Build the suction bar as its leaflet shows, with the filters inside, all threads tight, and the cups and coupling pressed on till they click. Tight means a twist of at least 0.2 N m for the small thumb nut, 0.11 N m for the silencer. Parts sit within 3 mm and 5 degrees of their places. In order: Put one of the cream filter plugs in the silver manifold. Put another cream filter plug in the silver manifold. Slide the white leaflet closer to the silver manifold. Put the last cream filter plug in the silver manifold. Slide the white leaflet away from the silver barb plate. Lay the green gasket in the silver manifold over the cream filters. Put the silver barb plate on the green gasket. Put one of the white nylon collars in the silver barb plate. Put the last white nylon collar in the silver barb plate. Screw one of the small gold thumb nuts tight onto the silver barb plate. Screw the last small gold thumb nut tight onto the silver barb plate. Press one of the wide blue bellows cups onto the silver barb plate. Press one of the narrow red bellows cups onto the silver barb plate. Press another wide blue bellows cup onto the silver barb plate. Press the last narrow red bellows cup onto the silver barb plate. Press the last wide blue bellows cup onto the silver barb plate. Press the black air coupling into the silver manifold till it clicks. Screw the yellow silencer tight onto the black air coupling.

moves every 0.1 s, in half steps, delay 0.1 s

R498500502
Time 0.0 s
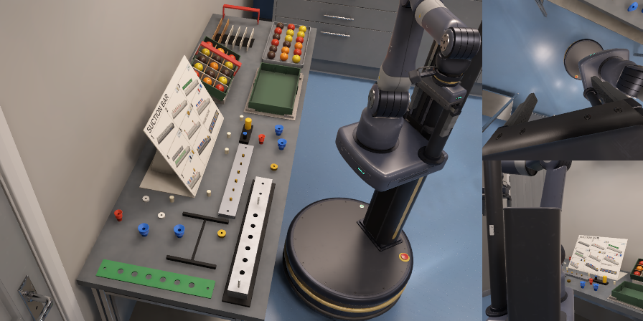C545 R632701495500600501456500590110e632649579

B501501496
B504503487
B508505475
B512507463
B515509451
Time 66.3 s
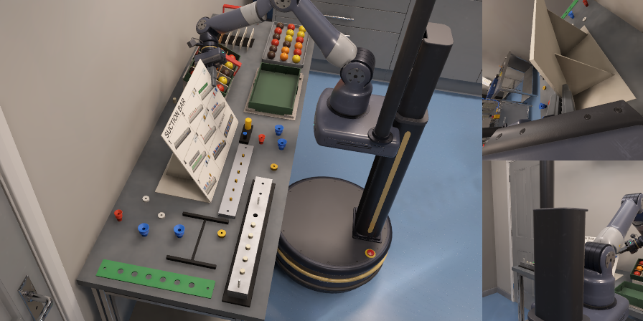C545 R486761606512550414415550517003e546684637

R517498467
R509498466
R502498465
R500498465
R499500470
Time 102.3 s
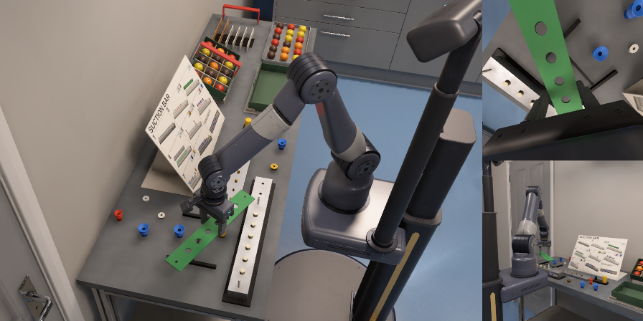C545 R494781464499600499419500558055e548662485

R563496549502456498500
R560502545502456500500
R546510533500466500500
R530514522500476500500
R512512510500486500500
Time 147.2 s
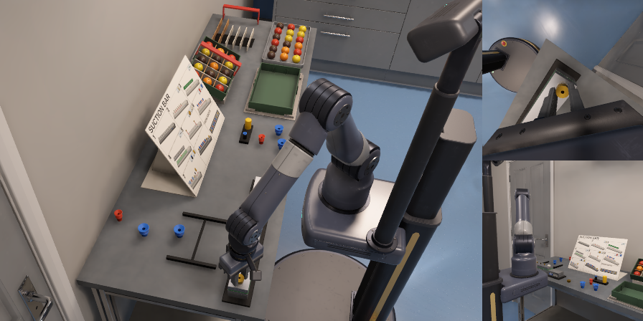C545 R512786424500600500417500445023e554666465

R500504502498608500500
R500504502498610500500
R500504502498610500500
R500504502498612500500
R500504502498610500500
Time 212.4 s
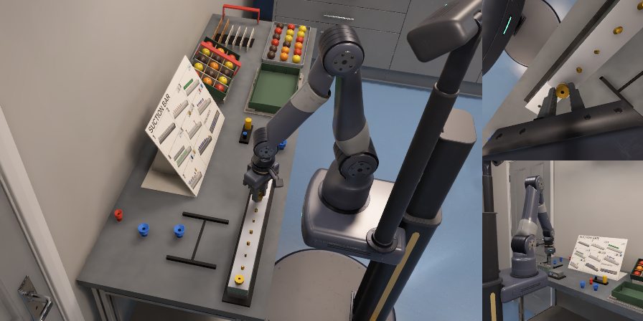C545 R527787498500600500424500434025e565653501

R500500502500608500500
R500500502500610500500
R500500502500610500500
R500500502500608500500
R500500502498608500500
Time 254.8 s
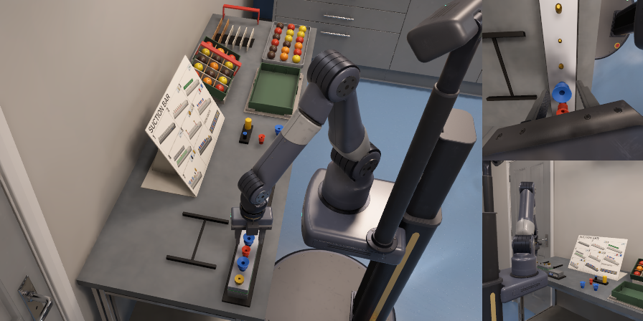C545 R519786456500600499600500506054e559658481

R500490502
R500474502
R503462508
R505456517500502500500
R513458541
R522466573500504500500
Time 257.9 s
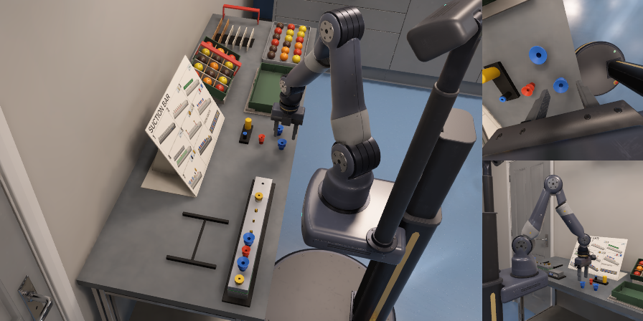C545 R551791575500600499598500480054e573659539

hold
hold
hold
R500500498
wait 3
R495516497
R491532493502498500500
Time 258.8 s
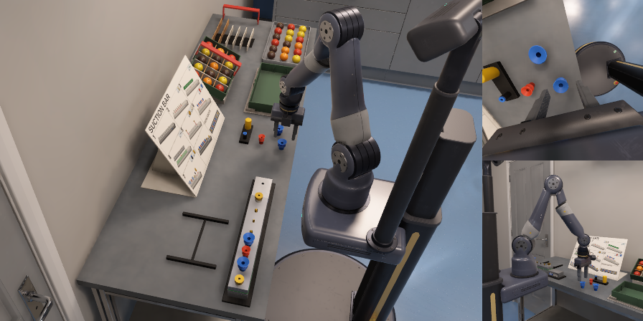C545 R551791575500600500598500480054e572659539

R493536495
R498530498
R500524500
R500520500
R500514498
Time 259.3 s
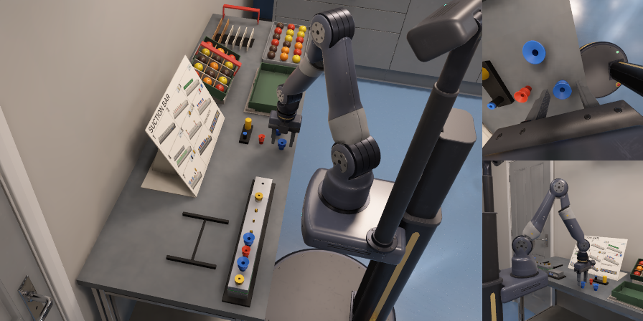C545 R550799574500600500598500481054e568663545

R500508498
hold
hold
hold
R502498500500500500470
hold
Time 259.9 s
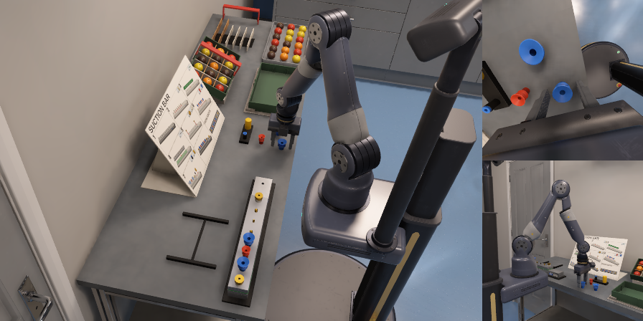C545 R550802574500600500598500481054e567665546

hold
R500500500
hold
hold
R499488494
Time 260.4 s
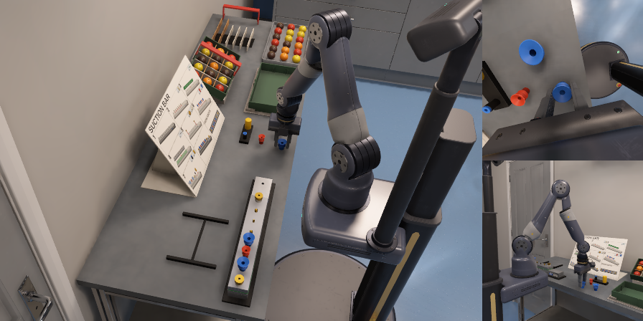C545 R550801574500600500598500481032e567665546

R496468486
R490454465500496500490
R483448434500494500500
R476450413500494500500
R472458405498494500500
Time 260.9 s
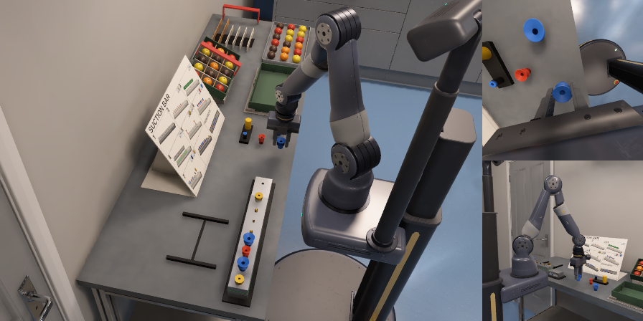C545 R547791563500600501599500484032e570658535

R472466403498492500500
R472470399498492500500
R472472399498494500500
R472474399498494500500
R472476399498494502500
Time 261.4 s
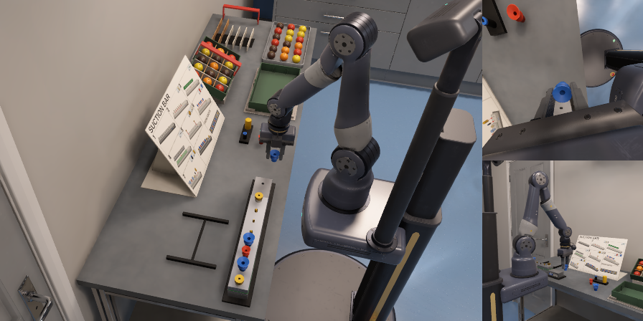C545 R539782537500600501600500490032e575651515

R471480397498494502500
R471482395498492500500
R471482397496492501500
R469484398496494501500
R469488398496494501500
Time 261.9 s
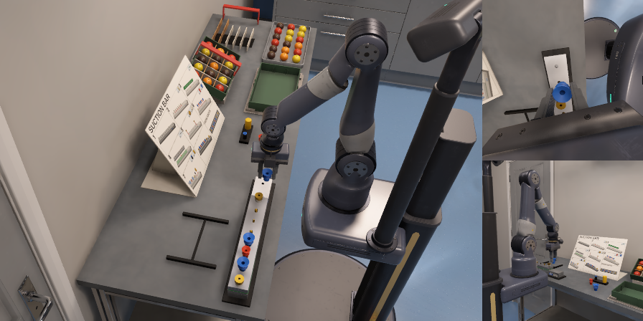C545 R532777509500600501600500497032e580649504

R469492398498494500500
R469494396498494500500
R471498393498492500500
R471506395498492500500
R474514413498494500500
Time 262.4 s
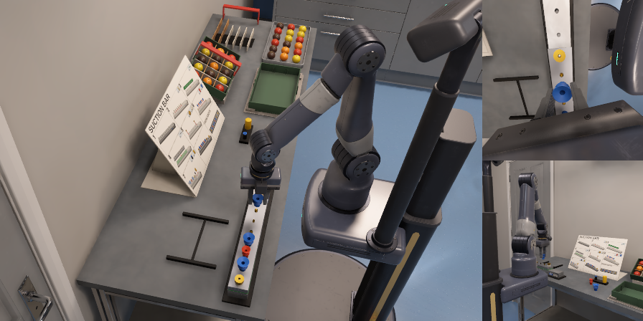C545 R524775481500600502600500503032e575650497

R480524438
R488524463496498501500
R496514486
R500506498
hold
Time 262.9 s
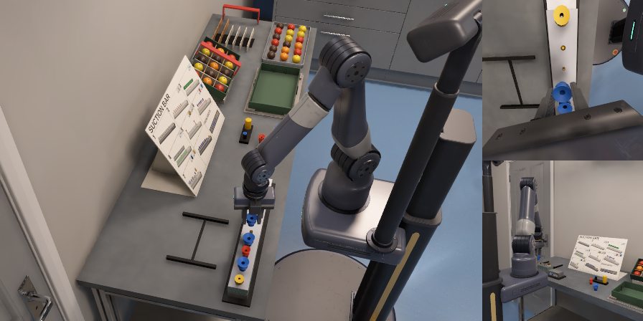C545 R520780469499600500600501506032e566653490

R500500502
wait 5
R503498504
hold
R500500502
hold
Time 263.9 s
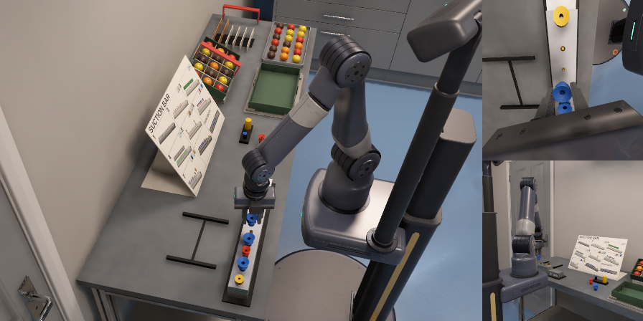C545 R520780469499600500600501506032e566653490

hold
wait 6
R503502491
R503506483
R504512485
R501518492
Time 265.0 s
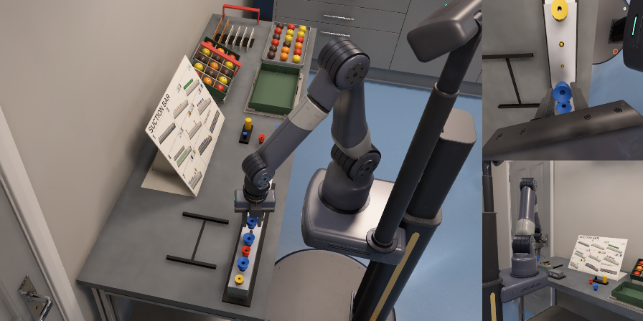C545 R521781467499600500600501506032e565654489

R500518498
R500518502
R502518502
R502516502
R500510502
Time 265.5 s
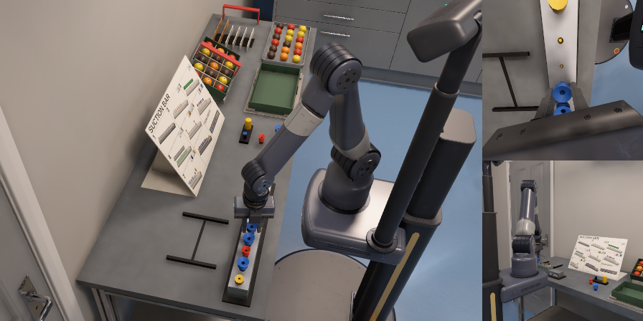C545 R520786466499600500600501506032e561656486

hold
hold
R500502502
R500498502
R502496502
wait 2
R500496502500500500514
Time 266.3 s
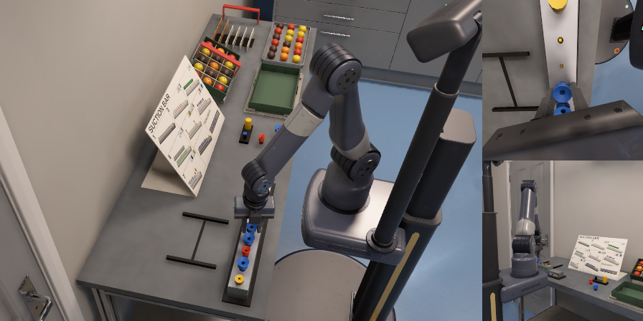C545 R520786466499600500600501506032e561656486

R500496502500500500513
hold
hold
R502490502
R502474502
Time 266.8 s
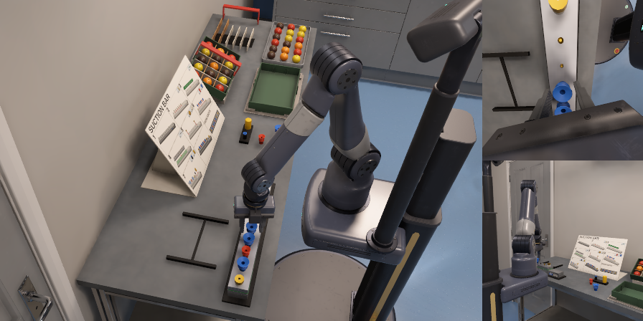C545 R520786466499600500600501506045e561656486

R501460508500498500500
R503454520500496500500
R505456546500494500500
R509466582500490500500
R513478605500486500500
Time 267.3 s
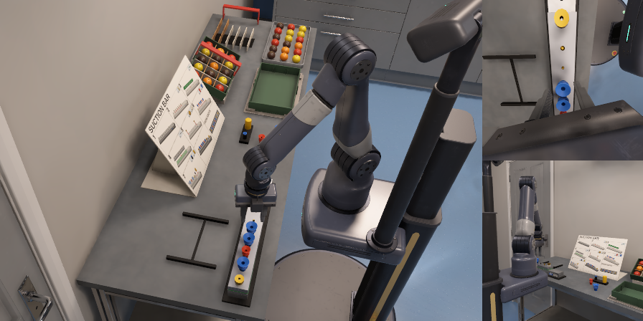C545 R521776471499600500600501509045e570652492

R514486611502486500500
R512494613502486500500
R512500613502486498500
R512502613502486500500
R514504613502486500500
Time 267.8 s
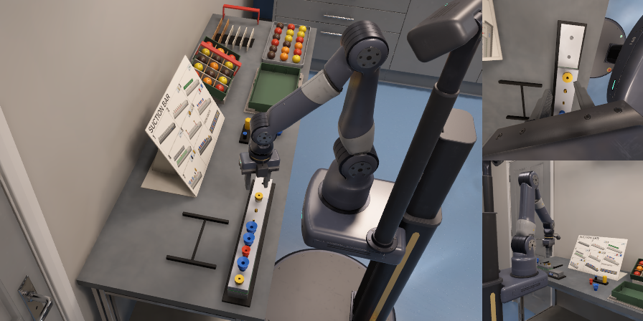C545 R524773500500600500598501522045e579650502

R515508615502486500500
R513510615502486500500
R512512612502486500500
R512514612502486500500
R512516613504486499500
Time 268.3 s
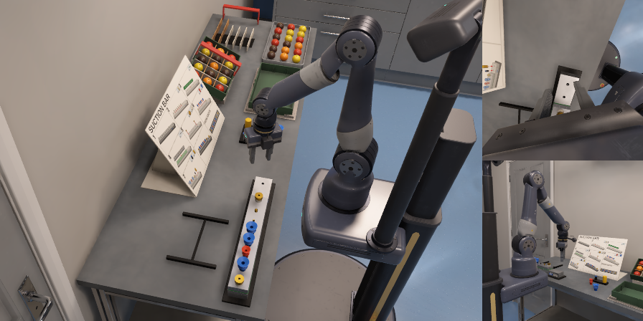C545 R527775530499600499594501534045e576650509

R512518613504486499500
R512520612502486498500
R512524610502486498500
R512530610502486500500
R511538608502486500500
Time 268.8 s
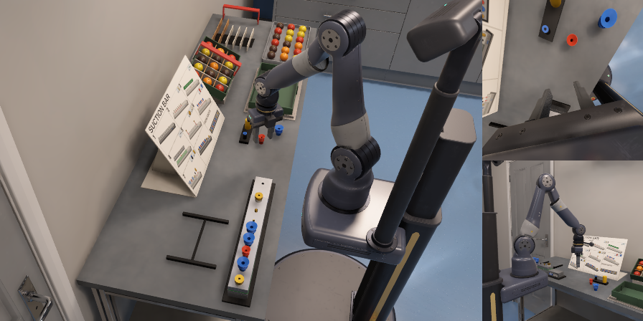C545 R530780560500600499589500546045e569655525

R511542591502488500500
R506540564502490500500
R504532536
R500520514502498500500
R500508502
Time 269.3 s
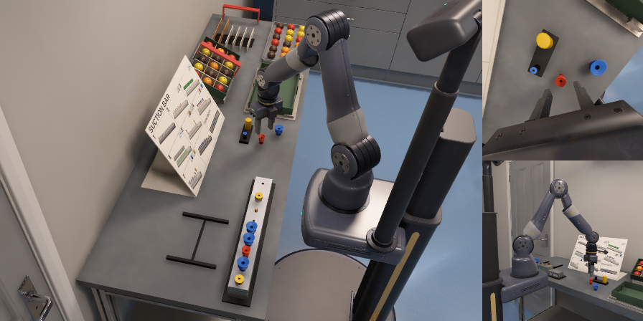C545 R533790581500600499584500555045e564663541

hold
hold
R500500500
hold
hold
hold
R502500498
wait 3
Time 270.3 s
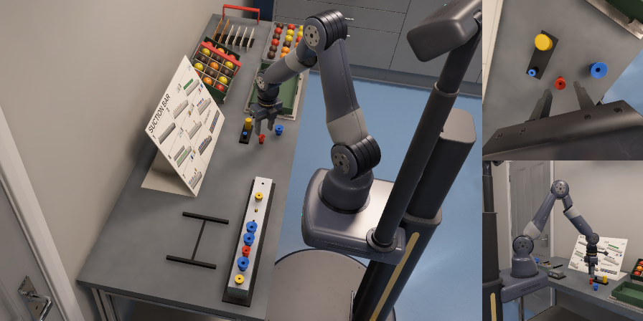C545 R533791581500600500584500555045e563664542

R495516497500498500500
R493532493
R493536495
R498530498
R500526500
R502520500
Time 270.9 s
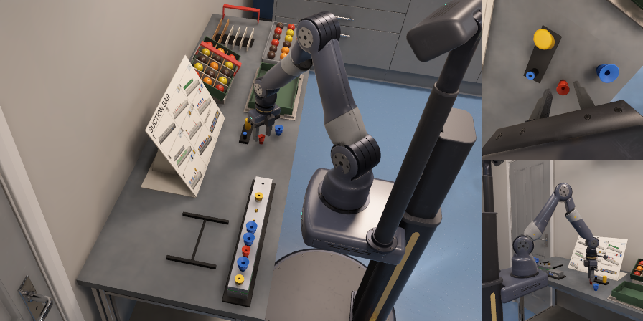C545 R531798580500600500583500556045e559667546

R502514500
R502506500
hold
hold
R500500498500500500470
hold
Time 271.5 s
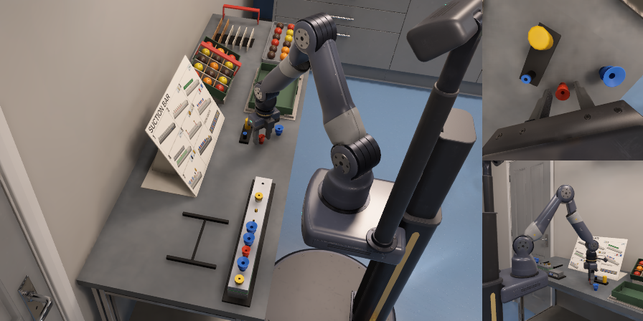C545 R531801580500600500583500556045e558669548

hold
hold
hold
hold
R501488494
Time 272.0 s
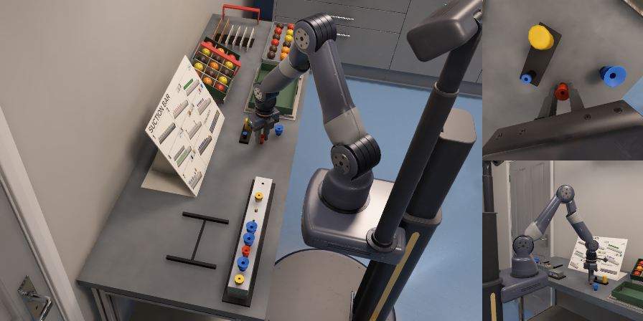C545 R531801580500600500583500556023e558669548

R499466484500502500500
R498450460500504500500
R494446428500506500500
R491450406500508500500
R490456398498508500500
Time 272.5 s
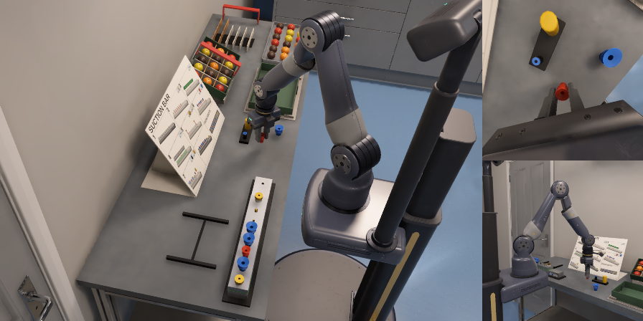C545 R530792571500600500585500553023e561662538

R491462394498508500500
R491468392498508500500
R489470392498508500500
R489474394498506500500
R491476392498506500500
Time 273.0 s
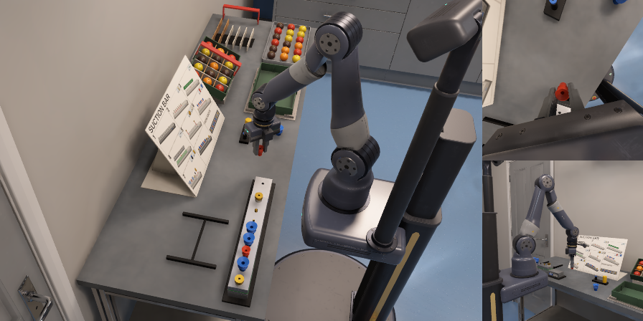C545 R528782543500600501589499547023e568654518

R490478390498508500500
R488480390498508500500
R488484390498508500500
R488486388498508500500
R488490390496508501500
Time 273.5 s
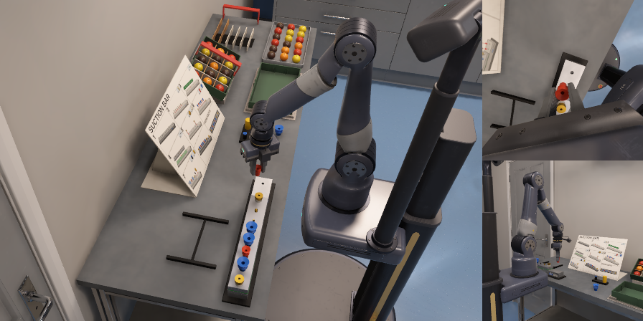C545 R525777513500600501592499540023e575650505

R488494388496508501500
R488502387498508500500
R490512402498508500500
R493522430
R496522460498504500500
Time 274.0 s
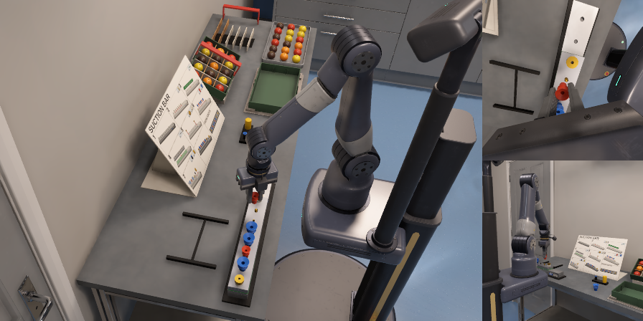C545 R522776484500600501594500533023e573651497

R497514484498502500500
R499506496
hold
hold
hold
hold
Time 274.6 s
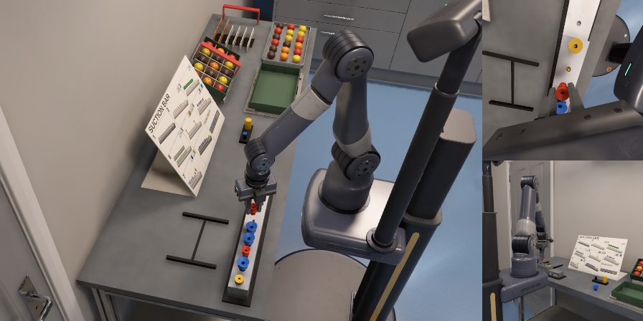C545 R522780479500600500595500532023e568652494

R500500502
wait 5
R503502493498500502500
R508508485499500506500
R506514487499500506500
R503518493
R502520498
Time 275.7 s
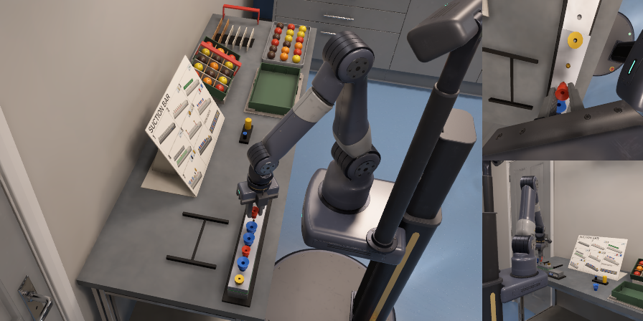C545 R522782477497600500595503532023e568653493

R502520500
R500520502500500502500
R500516502
R500510502
hold
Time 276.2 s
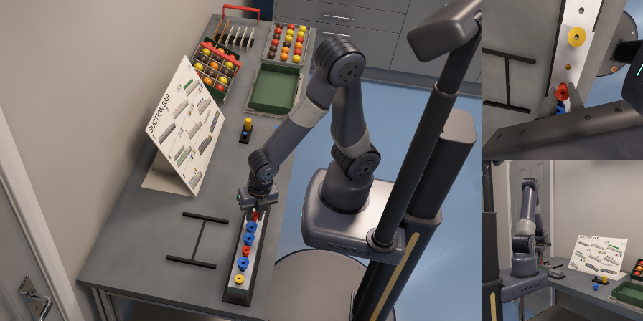C545 R522787476496600500595504532023e563654491

hold
R500502502
R500498502
hold
R500496502
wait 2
R500496502500500500531
hold
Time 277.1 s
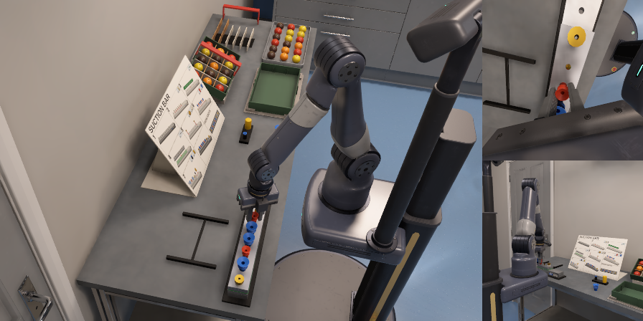C545 R522787476496600500595504532023e563654491

hold
hold
hold
hold
R502492502
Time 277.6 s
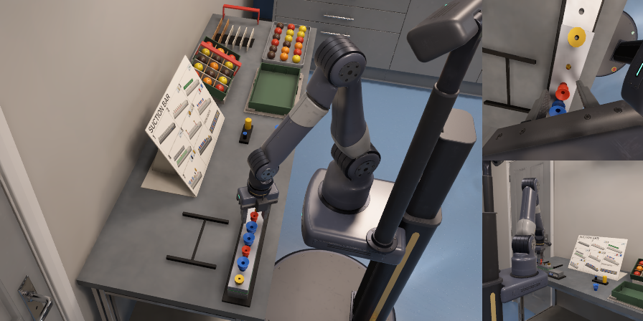C545 R522786476496600500595504532054e564654491

R502476502
R503462506
R504456514500502500500
R510458539500506500500
R518466572500510498500
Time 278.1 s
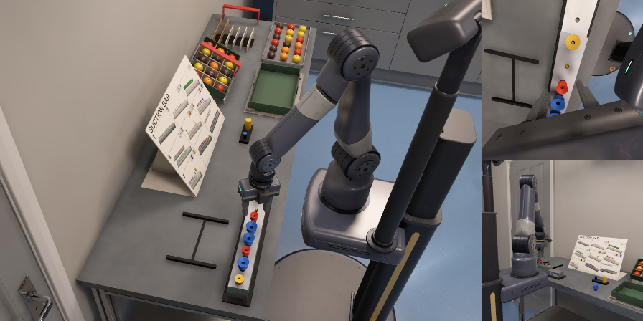C545 R523778478496600500595504531054e571652494

R524474595500512498500
R525484605500514500500
R525492605500514500500
R523498606502512498500
R525500607502512498500
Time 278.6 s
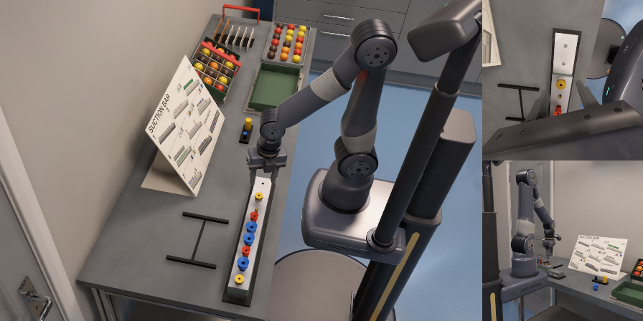C545 R529773504497600498598504519054e584649502

R525502607502514498500
R525506607502514498500
R523508608502512498500
R523508608504512499500
R525510607504512499500
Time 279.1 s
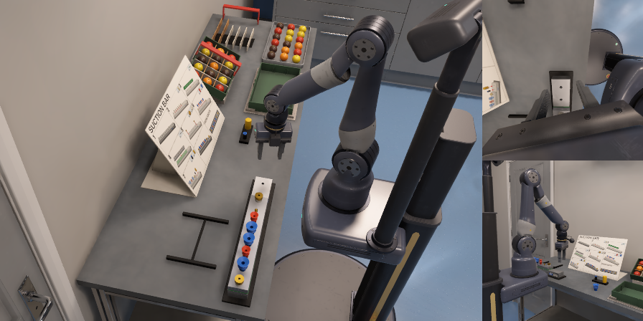C545 R535774533498600498600502508054e583649507

R525512607502514498500
R525516605502514498500
R525518605502512498500
R525518605502512498500
R523520606502514498500
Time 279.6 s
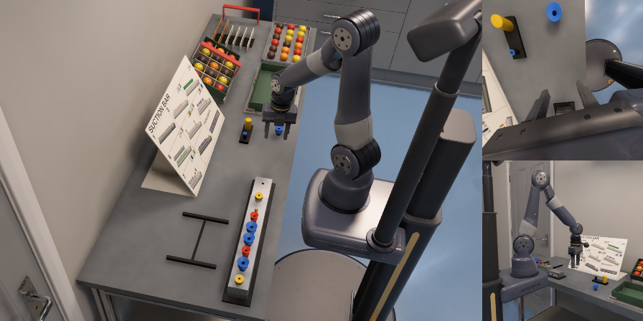C545 R542778561499600499600501496054e577652520

R523524604502514498500
R523530602502512500500
R522536600502512500500
R520538584502510498500
R513538557502508498500
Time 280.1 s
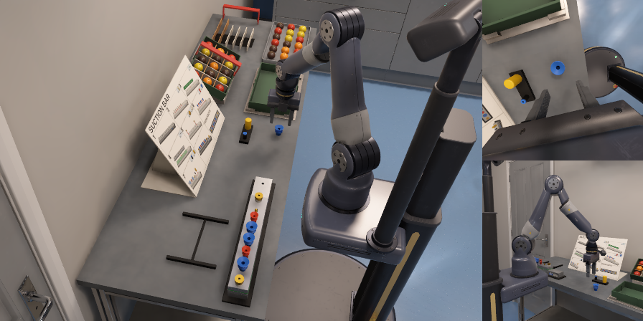C545 R548785588499600499599501484054e573659540

R507532531502506500500
R502520514
hold
R500502500
hold
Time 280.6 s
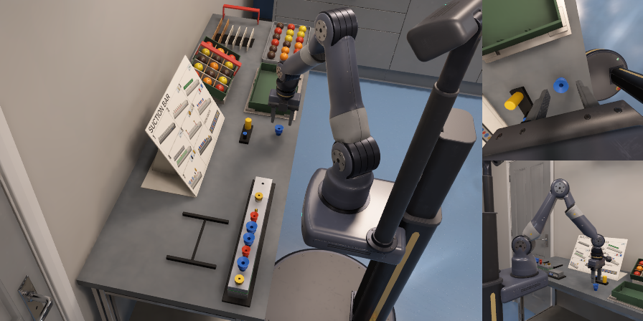C545 R549791594500600500598500480054e572665549

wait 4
R500498498
hold
hold
hold
R495516497
R491532493
R493536495
R498532498
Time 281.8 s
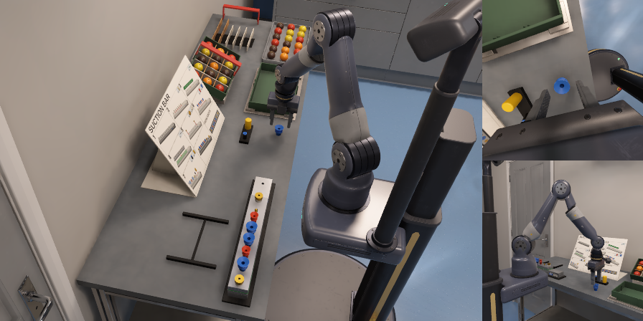C545 R548794594500600500598500481054e570666551

R500526500
R502520500
R502512498
R500506498
R500502500
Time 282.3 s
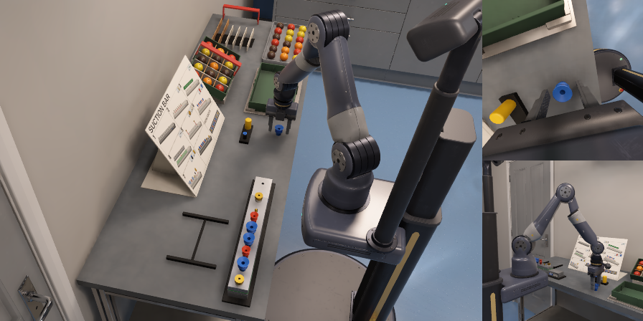C545 R548801594500600500598500480054e568670555

hold
hold
hold
R500500498500500500470
hold
hold
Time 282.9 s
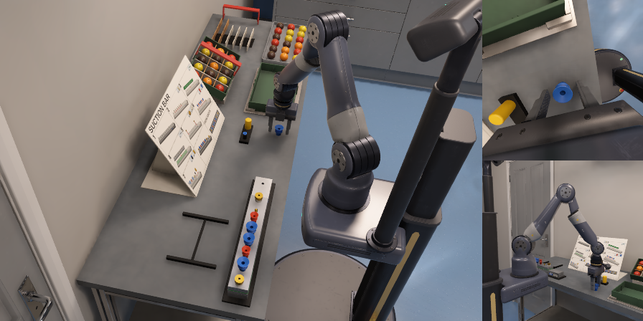C545 R548801594500600500598500480050e568670555

hold
hold
hold
R501488494
R498468486
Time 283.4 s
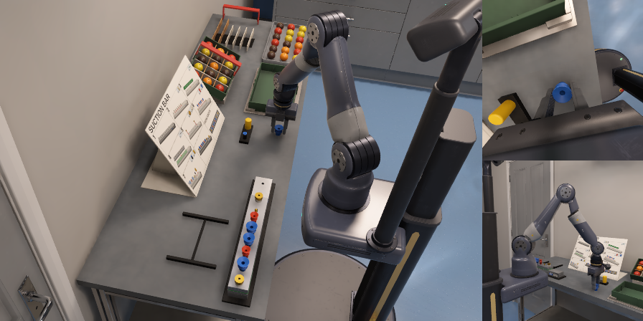C545 R548801593500600500598500480032e568670555

R492452465500496500500
R486448437500494500500
R480452414500494500500
R479458406500494500500
R478464404498492500500
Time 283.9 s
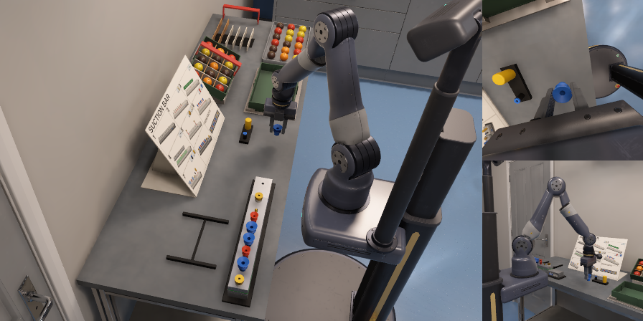C545 R544789578500600501599500484032e570661541

R478470402498492500500
R476472401498492500500
R476474401498494500500
R478476400498494500500
R478478400498494500500
